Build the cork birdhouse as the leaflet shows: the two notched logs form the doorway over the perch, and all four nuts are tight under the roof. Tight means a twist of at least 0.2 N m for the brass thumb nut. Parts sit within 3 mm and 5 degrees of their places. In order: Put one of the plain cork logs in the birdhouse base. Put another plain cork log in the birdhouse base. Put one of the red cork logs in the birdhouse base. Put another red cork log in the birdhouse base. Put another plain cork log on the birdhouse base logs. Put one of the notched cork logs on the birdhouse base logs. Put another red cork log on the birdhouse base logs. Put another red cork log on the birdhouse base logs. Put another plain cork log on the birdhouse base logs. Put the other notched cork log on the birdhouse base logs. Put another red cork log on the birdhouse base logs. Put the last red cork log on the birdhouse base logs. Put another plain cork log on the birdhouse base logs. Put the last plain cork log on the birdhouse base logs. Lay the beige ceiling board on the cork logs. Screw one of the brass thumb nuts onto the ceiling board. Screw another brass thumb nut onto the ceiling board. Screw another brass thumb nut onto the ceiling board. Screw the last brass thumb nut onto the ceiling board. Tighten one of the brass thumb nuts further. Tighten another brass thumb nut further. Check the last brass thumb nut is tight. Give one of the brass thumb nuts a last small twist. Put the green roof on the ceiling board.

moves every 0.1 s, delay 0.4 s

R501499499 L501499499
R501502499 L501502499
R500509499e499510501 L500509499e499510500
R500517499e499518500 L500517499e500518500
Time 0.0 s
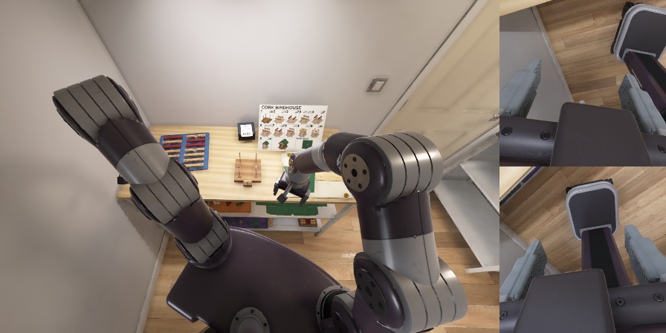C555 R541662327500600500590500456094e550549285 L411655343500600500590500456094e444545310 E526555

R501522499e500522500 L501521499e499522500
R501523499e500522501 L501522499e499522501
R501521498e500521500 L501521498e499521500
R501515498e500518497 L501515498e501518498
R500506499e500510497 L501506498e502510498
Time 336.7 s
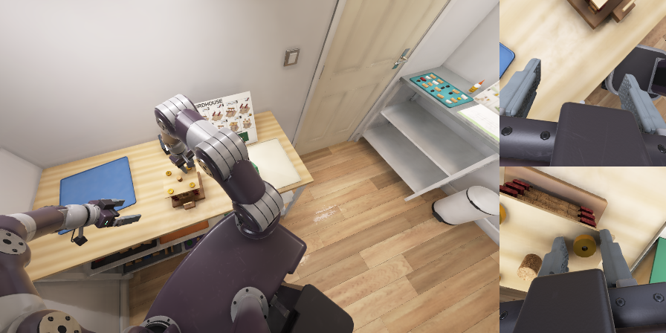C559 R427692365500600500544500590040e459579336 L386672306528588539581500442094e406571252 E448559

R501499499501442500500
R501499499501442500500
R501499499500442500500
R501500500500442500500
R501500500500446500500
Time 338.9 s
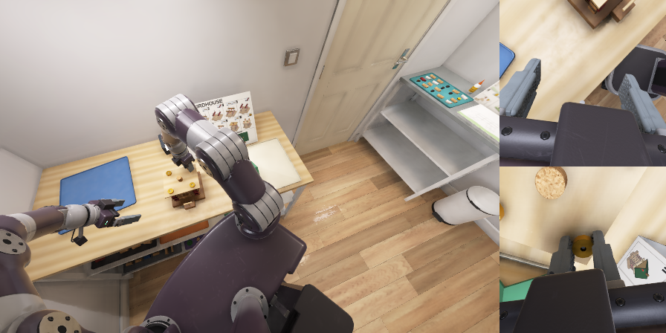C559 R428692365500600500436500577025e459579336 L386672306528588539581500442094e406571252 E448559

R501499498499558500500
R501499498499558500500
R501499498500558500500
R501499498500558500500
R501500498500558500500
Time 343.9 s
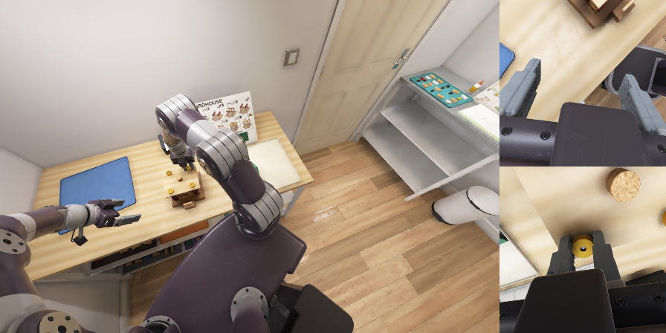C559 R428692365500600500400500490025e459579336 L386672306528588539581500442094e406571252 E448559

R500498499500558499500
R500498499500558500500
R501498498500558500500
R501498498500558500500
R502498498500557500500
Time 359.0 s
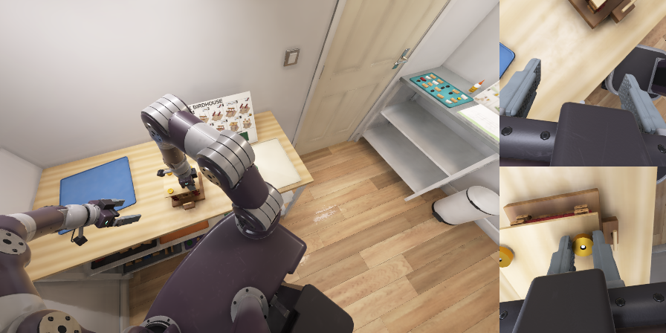C559 R435692341500600500516500401025e459571324 L386672306528588539581500442094e406571252 E448559

R500499499500501500515
hold
hold
hold
R501500500500496500500
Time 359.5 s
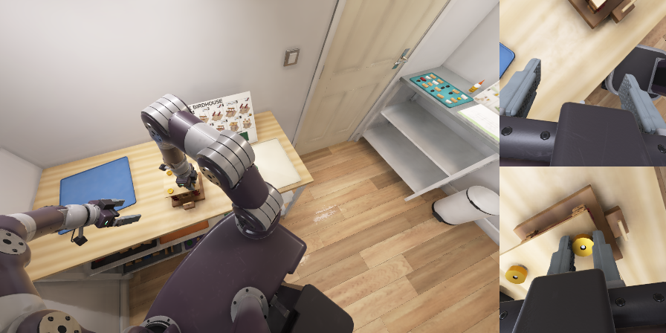C559 R435692341500600500498500400038e459571324 L386672306528588539581500442094e406571252 E448559

R501500499500475500500
R501499499500453501500
R502499499500443501500
R502499499500442500500
R501499499500442500500
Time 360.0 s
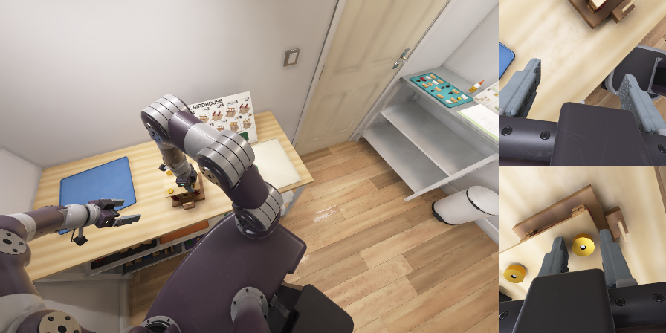C559 R435692341500600500514500401040e458571324 L386672306528588539581500442094e405571252 E448559

R500499498500447500481
R501499499500467500500
R501499499
R501499499500499500492
R501499499500504500500
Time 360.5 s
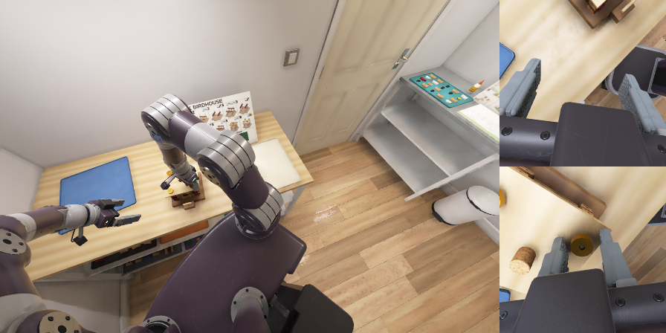C559 R436692341500600500594500466038e459571324 L386672306528588539581500442094e405571253 E448559

R501499499500525500500
R501499499500547500500
R501499499500557500500
R502499499500555500500
R502499499500533500500
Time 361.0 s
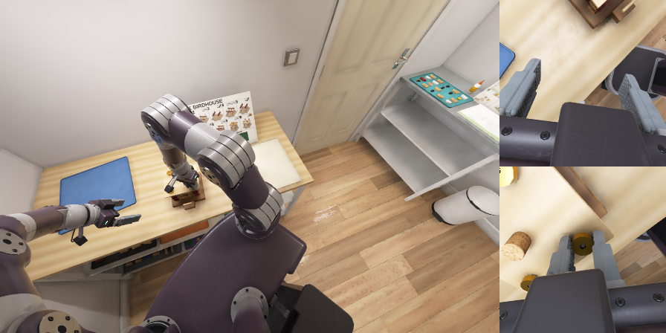C559 R436692341500600500595500468025e459571324 L386672306528588539581500442094e406571252 E448559

R502499498500514500500
R502499498500518500500
R502500498500530499490
R502500498500535499500
R502500498500533500500
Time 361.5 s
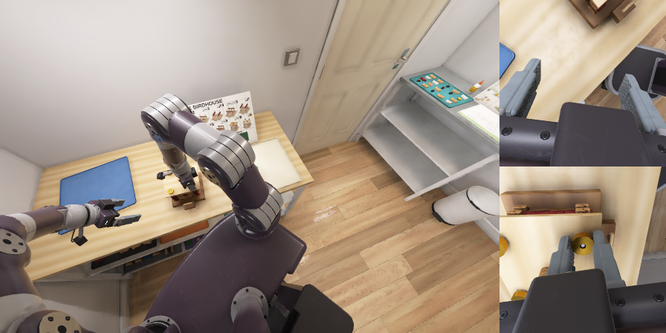C559 R435692341500600500541500409026e459571324 L386672306528588539581500442094e406571252 E448559

R502500498499521500500
R502500498
hold
hold
R502500498500500500515
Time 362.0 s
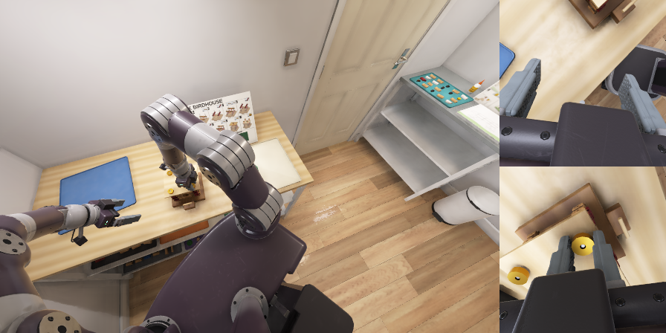C559 R435692341500600500488500401025e459571324 L386672306528588539581500442094e406571252 E448559

hold
hold
hold
R500495500500499500500
R500487500500496500500
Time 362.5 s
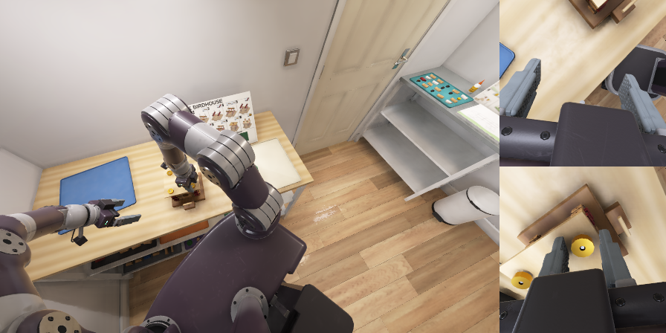C559 R436692341500600500486500401040e459571324 L386672306528588539581500442094e406571252 E448559

R497484499500487500500
R492485498500472500500
R488489496500460500500
R486494495500453500500
R486498494500450500500
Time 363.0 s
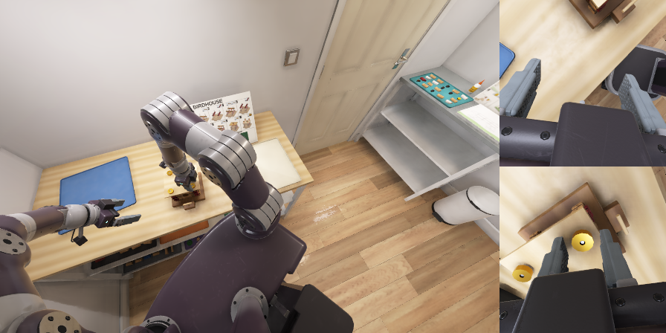C559 R435688341500600500496500400040e460568323 L386672306528588539581500442094e405571252 E448559

R485499495500449500500
R485500495500449500500
R485500495500449501500
R485501494500449501500
R485502495500449500500
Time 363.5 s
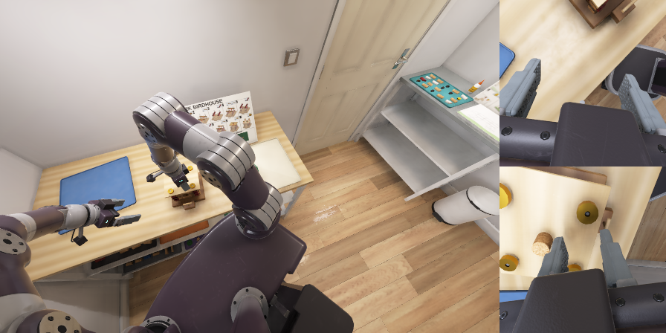C559 R427685338501600500576500435040e457568320 L386672306528588539581500442094e406571253 E448559

R485502495500449500500
R485502495500449500500
R486503495500453500500
R488503496500459501500
R492505496500468500500
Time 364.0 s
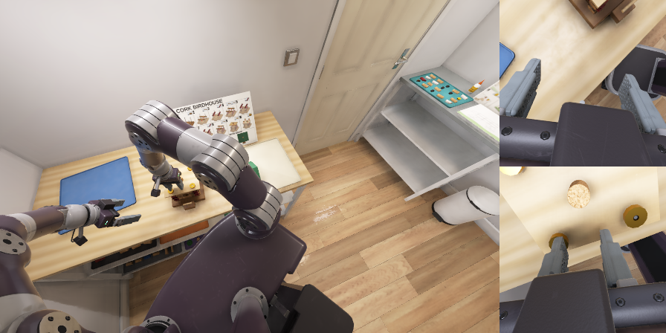C558 R418686336500600500596500528040e452571318 L386672306528588539581500442094e406571253 E448559

R496507497500480500500
R498508498500490501500
R500509498
R501508499500500500481
hold
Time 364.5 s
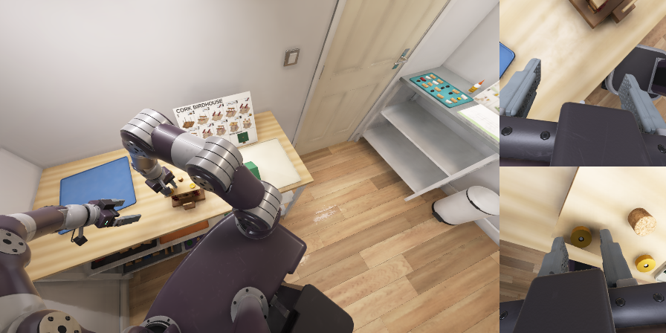C558 R412689334501600500556499583040e449575317 L386672306528588539581500442094e406571253 E448559

hold
R501500499500500500492
hold
hold
R501499499500514500500
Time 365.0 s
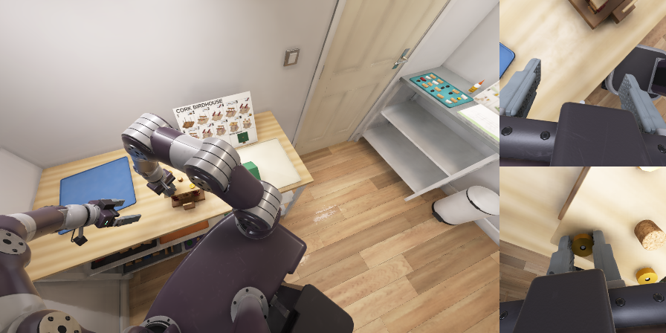C559 R412693334500600500554500584025e447578317 L386672306528588539581500442094e406571252 E448559

R501499499500538500500
R501499499500553500500
R501498499500557500500
R501498500500558500500
R501499500500558500500
R502499500500559500500
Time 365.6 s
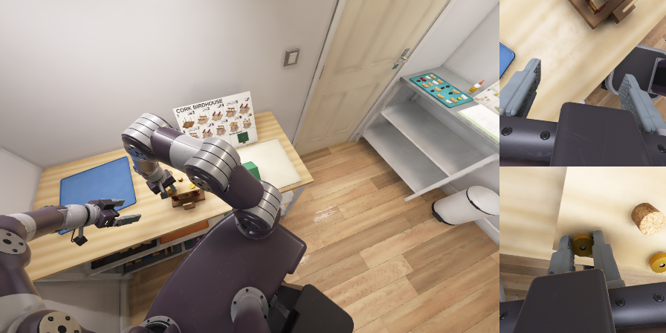C559 R412693334500600500587500549025e448578317 L386672306528588539581500442094e406571252 E448559

R502499499501558500504
R502499499501545500490
R503498499500522500500
R503499499500514500500
R503499499500524500500
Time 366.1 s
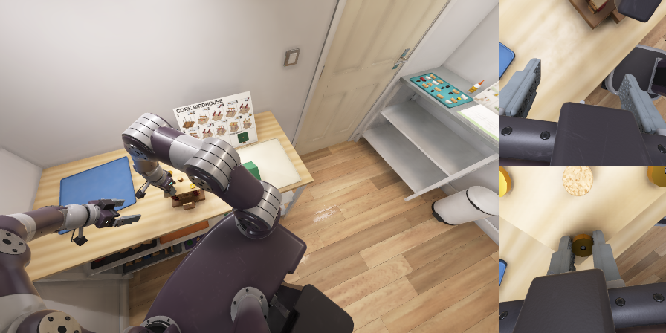C559 R412693334500600500583500444025e448578317 L386672306528588539581500442094e406571252 E448559

R503499499500533500500
R503499499500536500500
R503499499500528500500
R502499499500514500500
hold
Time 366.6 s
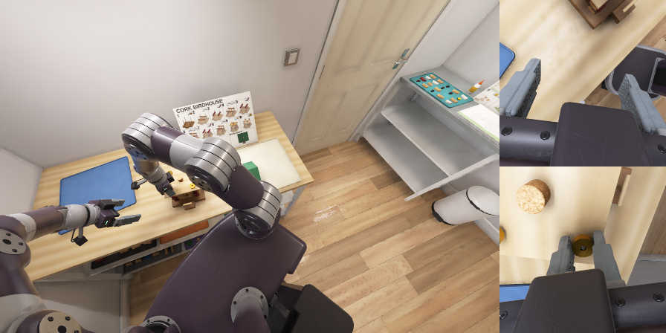C559 R412693334500600500546500411025e448577317 L386672306528588539581500442094e406571252 E448559

hold
R501499499500500500515
hold
hold
R501499499
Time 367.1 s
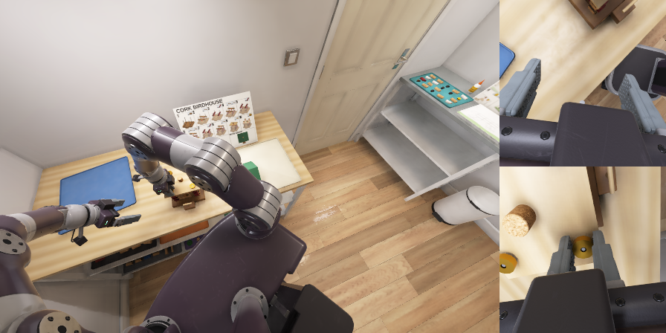C559 R412693334500600500522500402025e448577317 L386672306528588539581500442094e406571252 E448559

R501498500
R500491502500497500500
R499485505500491500500
R497485512500476500500
R496489518500461500500
R495492523500452500500
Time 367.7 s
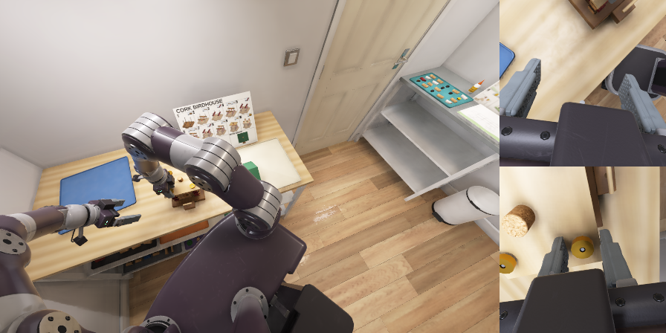C558 R412692334500600500522500403040e448576317 L386672306528588539581500442094e406571253 E448559

R494494526500448500500
R494495526500446500500
R494497524500445500500
R494502523500446500500
R494507522501451500500
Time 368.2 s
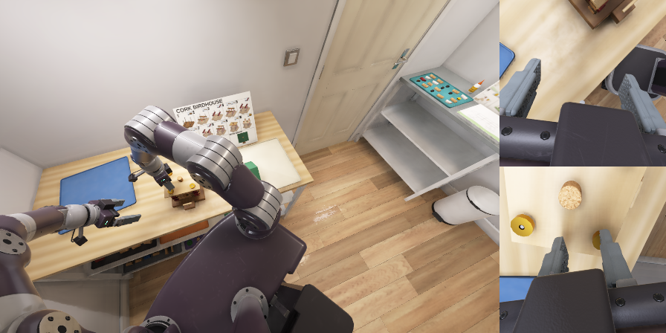C558 R409686343500600500577500436040e450576322 L386672306528588539581500442094e406571253 E448559

R497511514501468500500
R499511506500487501500
R499511501500496501500
R499510500501499500481
R500505499
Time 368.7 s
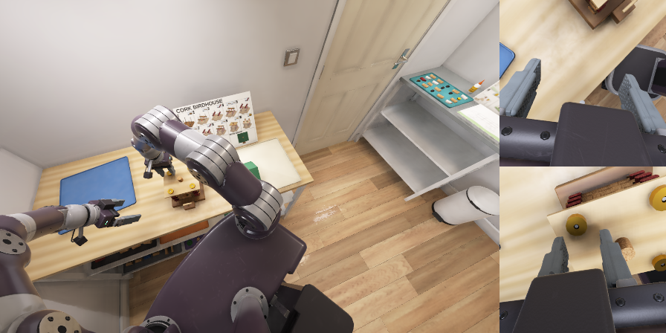C559 R406687356501600500596500528040e448584328 L386672306528588539581500442094e406571252 E448559

hold
R501499499500501500492
R501499499500505500500
R501499499500525501500
R501499500500547501500
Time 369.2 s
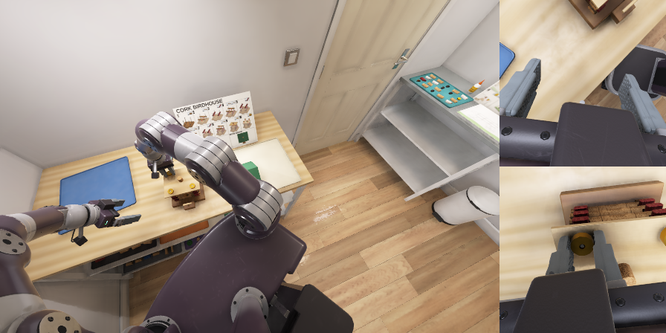C559 R405693357501600500594499535025e447587329 L386672306528588539581500442094e406571252 E448559

R501499500500556500500
R501499500500558500500
R502499499500559500500
R503499499500555500490
R503499498500534500500
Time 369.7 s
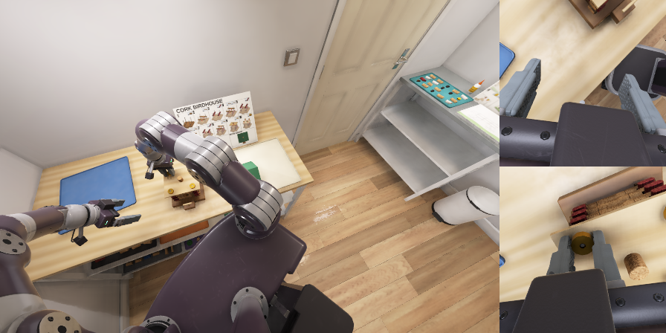C558 R405693357500600500599500487026e448587329 L386672306528588539581500442094e406571253 E448559

R503499498500513500500
R503499497500517499500
R503499497499530499500
R502499498499536500500
R502499498500534500500
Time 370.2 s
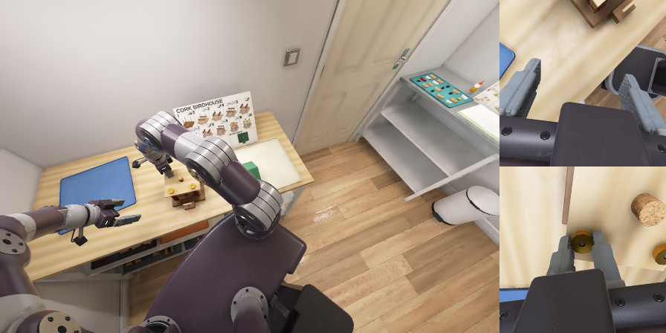C559 R405692358499600500554500416025e448587329 L386672306528588539581500442094e406571252 E448559

R502499497500521500500
hold
hold
R502499497499501499515
hold
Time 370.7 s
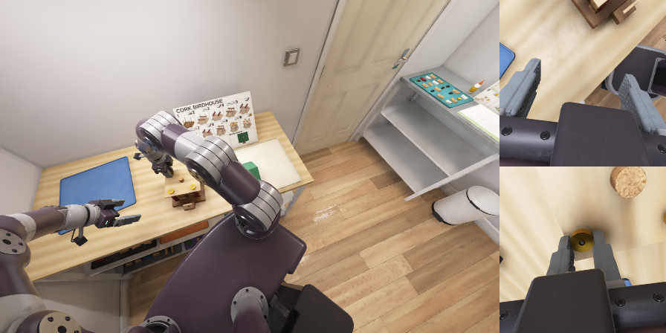C559 R405692358500600500504500400025e448587329 L386672306528588539581500442094e406571252 E448559

R501498498500500500500
hold
R501498500500499500500
R501491500500497500500
R503483500500492500500
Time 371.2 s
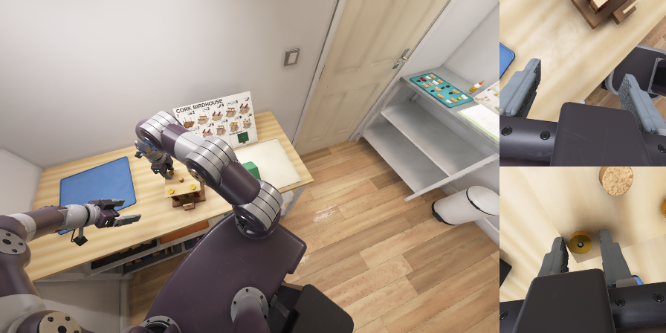C559 R405692357500600500501500400040e448587329 L386672306528588539581500442094e406571252 E448559

R511483501500478500500
R518487502500463500500
R522492503500453500500
R523496504500448500500
R524500504500446499500
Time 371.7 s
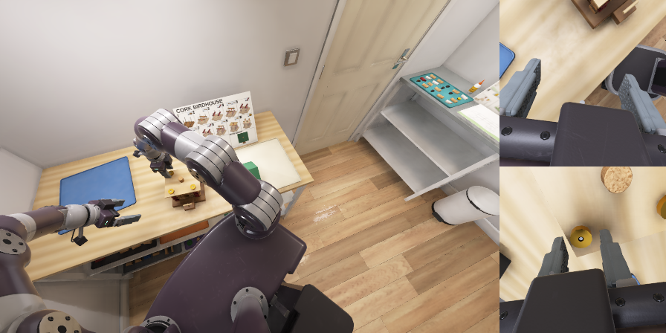C559 R406688358500600500512500401040e450582329 L386672306528588539581500442094e406571252 E448559

R525501505500446499500
R525502504500446499500
R524504504500447500500
R522505504500452500500
R518505504500460499500
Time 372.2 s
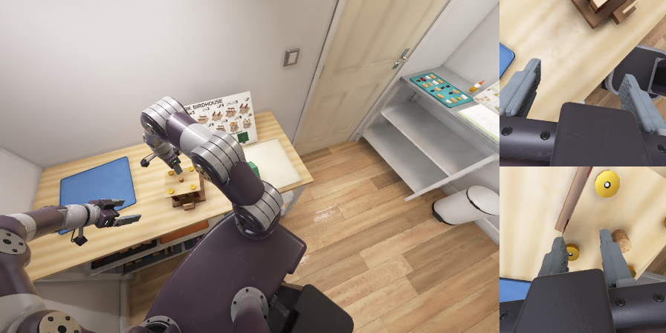C559 R418685360500600500588500452040e456576331 L386672306528588539581500442094e406571252 E448559

R512507502500472499500
R508508501500483499500
R504508501500492500500
R501507500500498500481
R501504499
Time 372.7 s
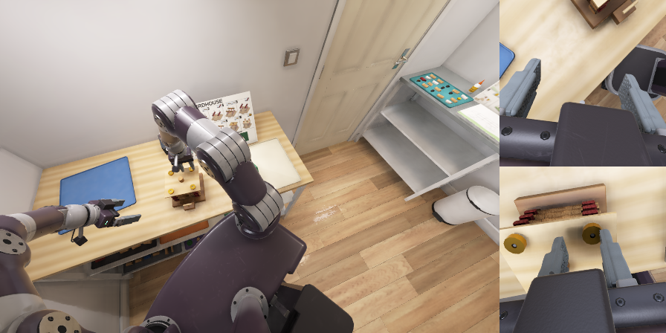C559 R429688363500600500593500537040e460575334 L386672306528588539581500442094e405571252 E448559

R501501499
R500500499501500500492
R500500499500504500500
R500500499500525500500
R501500499500548500500
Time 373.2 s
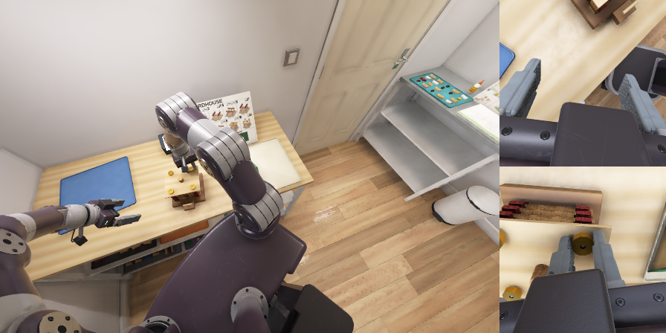C559 R431692363500600500588500547025e460578335 L386672306528588539581500442094e405571252 E448559

R501499499500556500500
R501499499500558500500
R501499499500559500500
R501499499500554500500
R501499499500534500500
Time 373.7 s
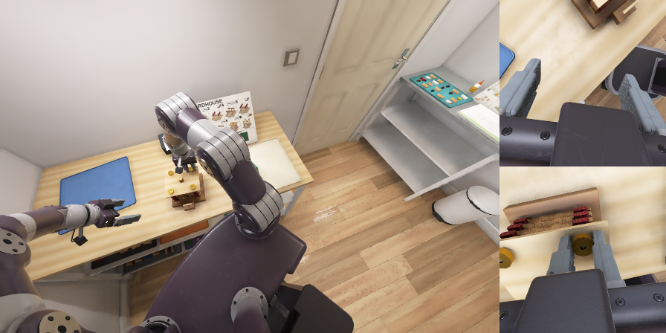C559 R431692363500600500600500501026e460578335 L386672306528588539581500442094e406571252 E448559

R502499499501514500490
R502498499500517500500
R502498499500529500500
R501498499500536500500
R501499499500534500500
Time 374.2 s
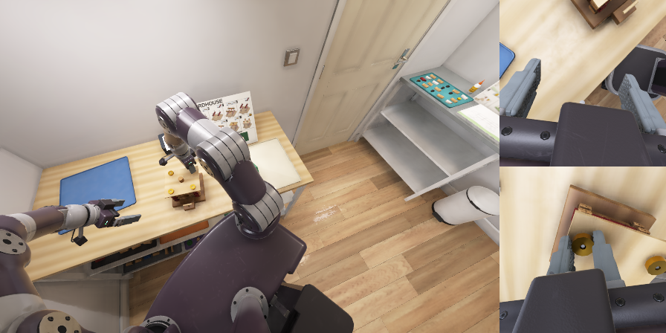C559 R430692363500600500566500424025e460578335 L386672306528588539581500442094e406571252 E448559

R501499499500521500500
hold
hold
R501499499500501499515
hold
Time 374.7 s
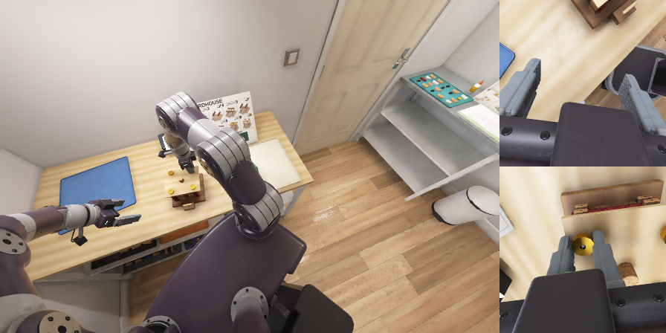C559 R431692364500600500518500402025e460578335 L386672306528588539581500442094e406571252 E448559

R501499499500500500500
hold
R500498499
R500491496500497500500
R501484492500492500500
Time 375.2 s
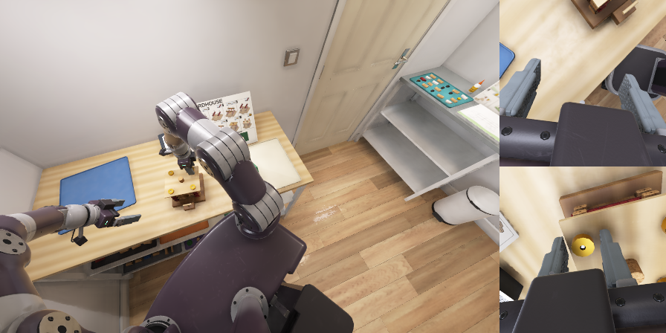C559 R431692364500600500516500401040e460578336 L386672306528588539581500442094e406571252 E448559

R505485483500478500500
R509490473500463500500
R510493466500454500500
R509495463500449500500
R508501463499449500500
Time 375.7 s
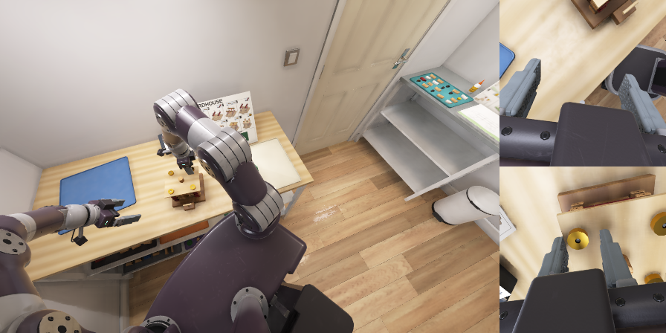C559 R432687360500600500532500405040e461573332 L386672306528588539581500442094e406571252 E448559

R507507467499454499500
R505510479500471500500
R503511492499489500500
R502511497
R501509499500500500481
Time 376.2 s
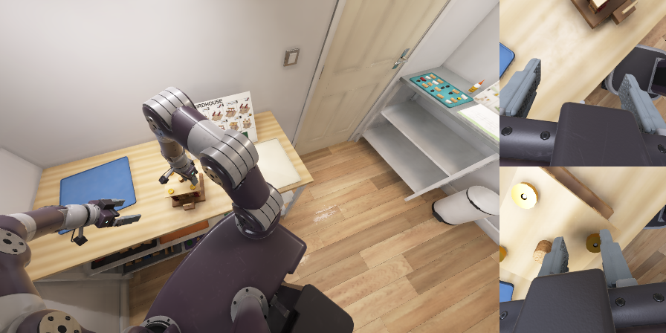C558 R436687341500600500595500468040e461567323 L386672306528588539581500442094e405571253 E448559

R501505499
hold
R501500499500500500492
R501500499500504500500
R501500499500525500500
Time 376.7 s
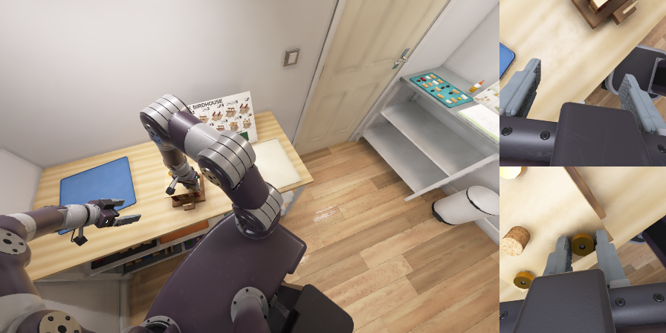C559 R436692339500600500597500478026e459570323 L386672306528588539581500442094e406571252 E448559

R501499499500548500500
R501499499500557500500
R502498499500553500490
R502498499500534500500
R502498499500515500500
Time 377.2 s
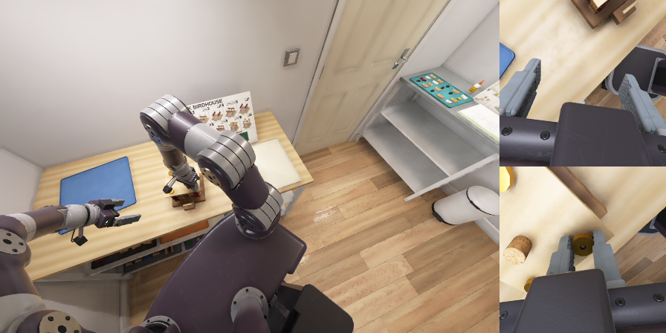C559 R436692339500600500582500443025e459571323 L386672306528588539581500442094e406571253 E448559

R502499498500518500500
R501499498500530500500
R502499499500535500500
R502499499500534500500
R501499499500521500500
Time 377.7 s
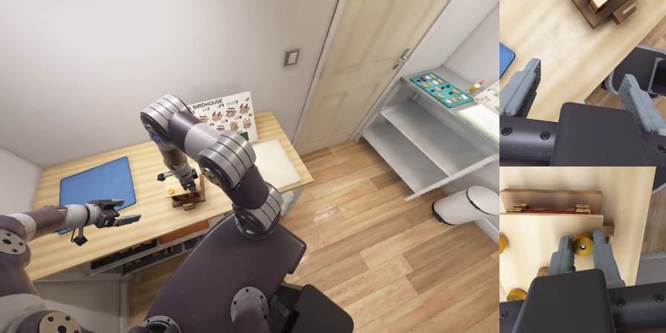C559 R436692339500600500539500408025e459570323 L386672306528588539581500442094e406571252 E448559

hold
hold
R501498499500519500500
R501498498500534500500
R501498498500524500500
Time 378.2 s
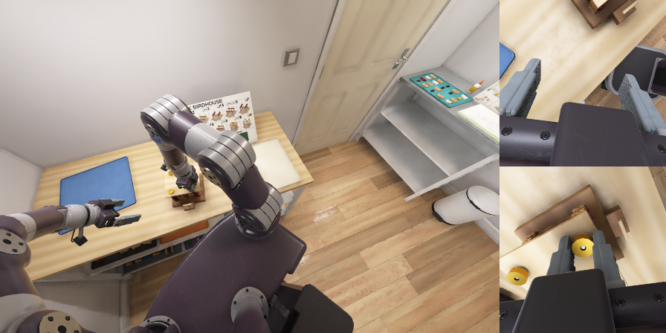C559 R436692339500600500489500401025e459570323 L386672306528588539581500442094e405571252 E448559

hold
R501498499500501500500
hold
hold
R500499499500500500515
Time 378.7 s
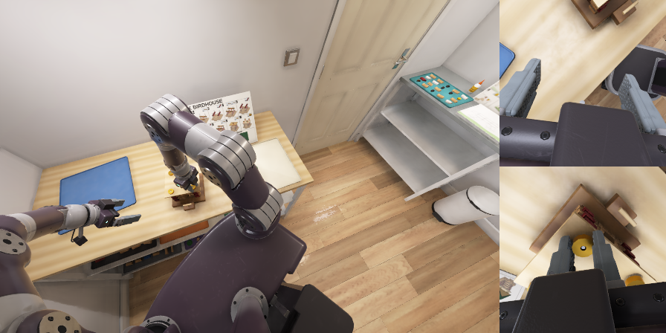C559 R437692339500600500458500409025e459570323 L386672306528588539581500442094e406571252 E448559

R500499499500500500510
R501499499500497500500
R501499499500481500500
R501498500500463500500
R501499500500456500500
R501499499500455500500
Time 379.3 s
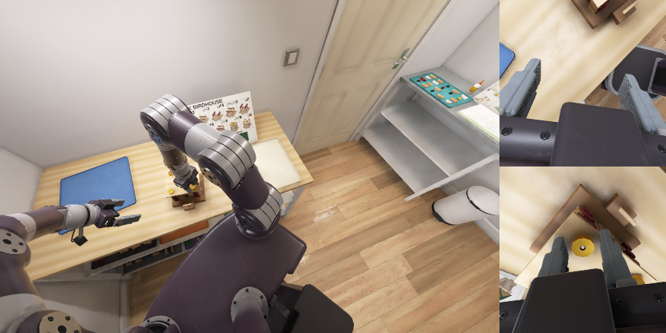C559 R436692339500600500458500409035e459570323 L386672306528588539581500442094e405571253 E448559

R500499499500455500500
R500499499500458500466
R500499499500474500500
R501499499
hold
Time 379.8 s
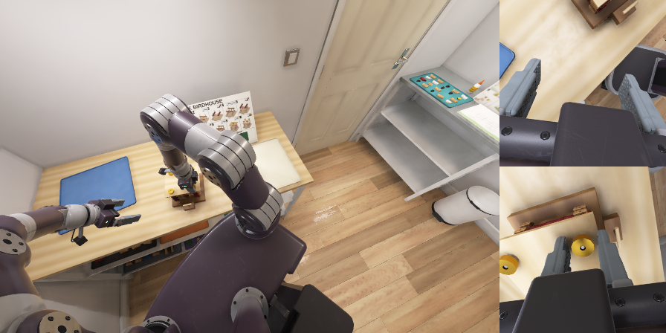C559 R437692339500600500529500404035e459570323 L386672306528588539581500442094e405571252 E448559

R501499499500503500500
R501499499500517500500
R501499499500532500500
R502499499500539500500
R502500499500538500500
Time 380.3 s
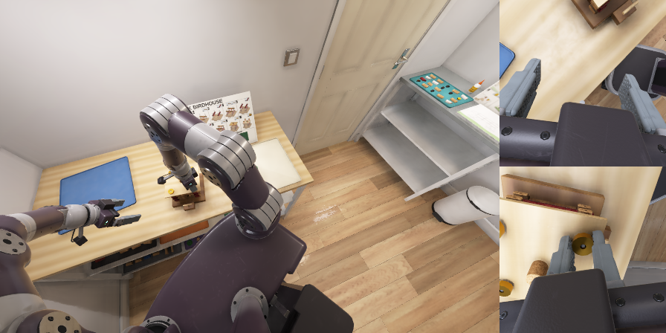C559 R436692339500600500557500418025e459570323 L386672306528588539581500442094e406571252 E448559

R501500499500523500500
R501499499500507500500
hold
hold
R501499499500501500516
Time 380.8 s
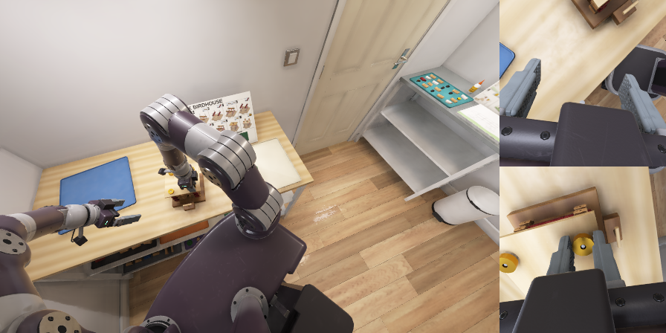C559 R437692339500600500506500400025e459570323 L386672306528588539581500442094e406571252 E448559

hold
hold
hold
R504494505500499500500
R510485514500497500500
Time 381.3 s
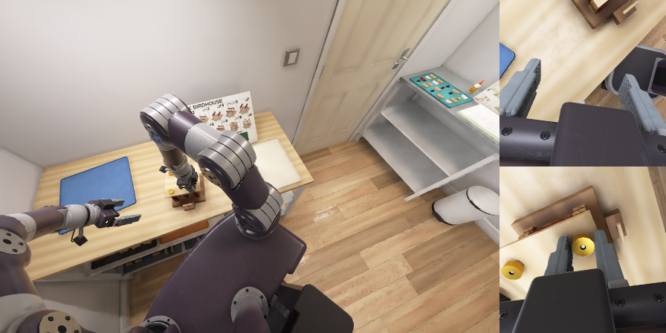C559 R437692339500600500499500400041e459570323 L386672306528588539581500442094e406571252 E448559

R518483524500496501500
R526490532500495500500
R533497535500494499505
R537500534500493500500
R542501531500493500497
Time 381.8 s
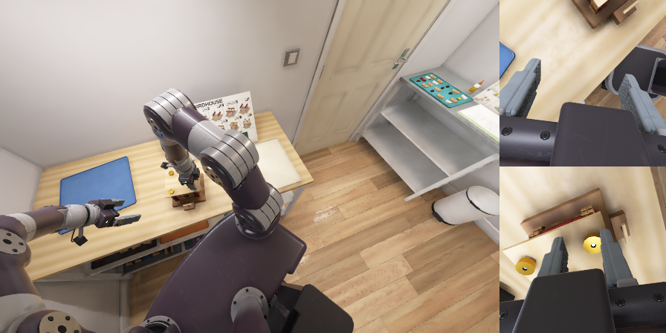C558 R440688344500600500502500400041e462568325 L386672306528588539581500442094e406571253 E448559

R545501526501493499500
R548500520501493499500
R552499513501493499500
R553499506501493499500
R552499502500493499500
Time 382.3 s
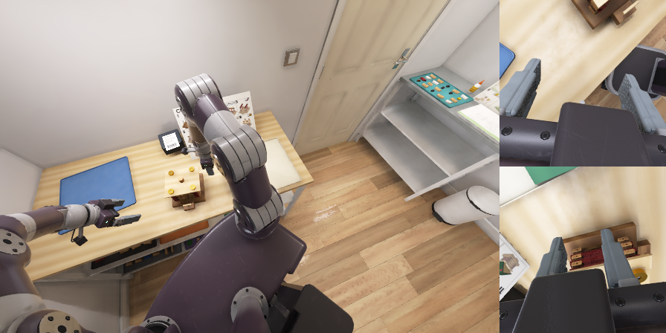C559 R462687363499600499516499401042e478566338 L386672306528588539581500442094e405571252 E448559

R547500499500494499500
R538502497501495499500
R526505496500496499500
R514509497
R506509498
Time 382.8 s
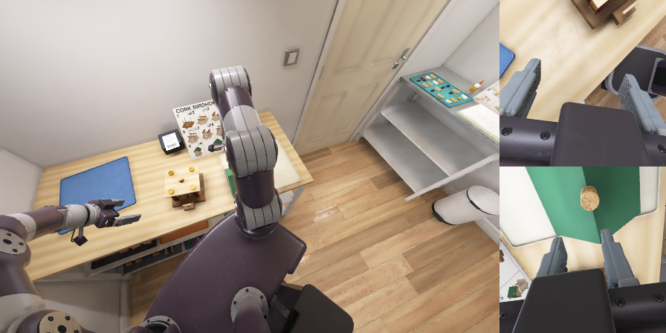C559 R486687367499600499527500404042e492564342 L386672306528588539581500442094e405571252 E448559

hold
hold
R500499498501500500500
hold
hold
